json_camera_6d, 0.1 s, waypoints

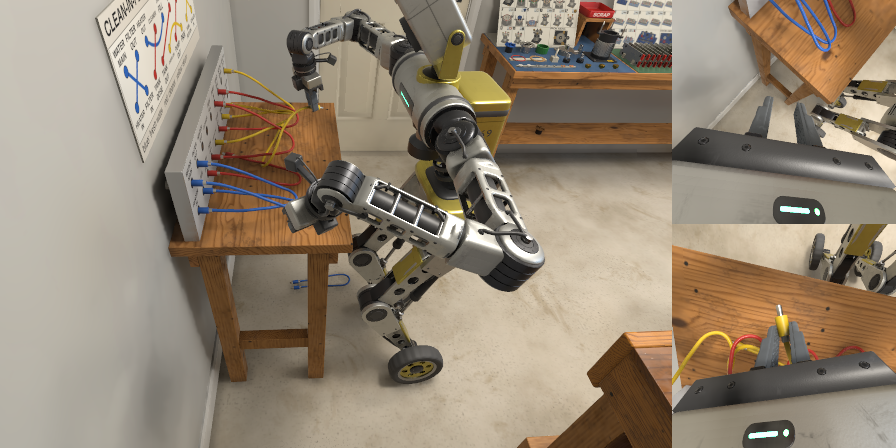R -73 -380 1358, 14 64 76, 48 62 -62, 16. L -67 -4 838, -35 27 90, 83 -36 43, 31. Base. Camera 1590, 4 -73 -69
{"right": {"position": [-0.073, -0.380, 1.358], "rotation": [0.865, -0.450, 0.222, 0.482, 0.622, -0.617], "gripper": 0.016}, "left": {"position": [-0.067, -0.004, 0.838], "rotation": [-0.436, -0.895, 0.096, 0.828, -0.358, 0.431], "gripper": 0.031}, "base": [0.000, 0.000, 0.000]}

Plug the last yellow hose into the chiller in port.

{"right": {"position": [-0.078, -0.383, 1.330], "rotation": [0.913, -0.347, 0.212, 0.396, 0.640, -0.658], "gripper": 0.000}, "left": {"position": [-0.066, -0.004, 0.838], "rotation": [-0.440, -0.893, 0.094, 0.825, -0.361, 0.434], "gripper": 0.031}, "base": [0.000, 0.000, 0.000]}
